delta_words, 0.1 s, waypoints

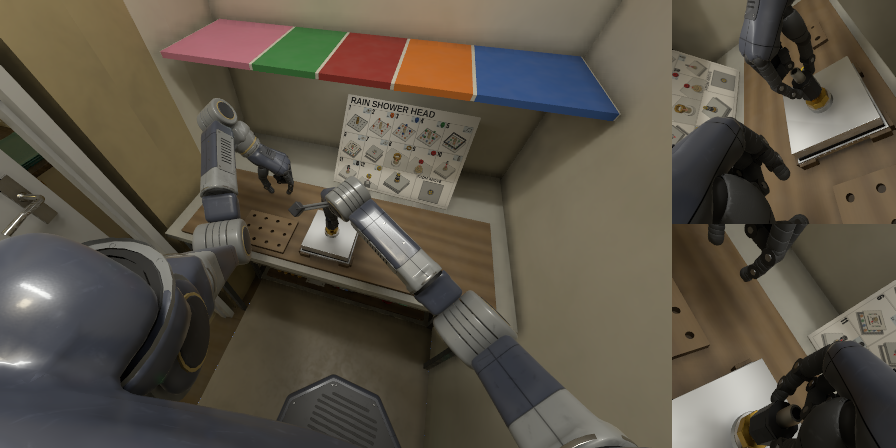R -14 567 450, 0 100 3, -21 -3 98, 13, tips 6 28 125, 22 66 126, 7 45 70, -10 41 62, -22 40 56. L -161 533 529, 0 100 0, -100 0 8, 20, tips 15 -22 124, 15 -72 125, 6 -43 74, -10 -40 66, -21 -39 60. Camera 689, 0 80 61, 100 0 0

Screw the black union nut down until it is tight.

R right 1 up 1 near 1 tipaway 0 close 13t512510498i494493498m500500499r500500500l500500499 L right 0 tipaway 0 close 1t500501500i500500500m500500500r500500501l500500500
